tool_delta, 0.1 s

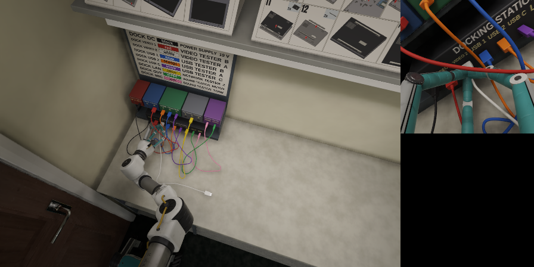R -205 1046 586, 30 34 89, 30 85 -43, 0, tips 0 -4 200, 4 4 199, -5 4 201. Base. Camera 1097, 1 88 47, 100 -1 0

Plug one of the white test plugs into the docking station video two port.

R499502499500501499521t500484499i513506500m488506499 B500500500
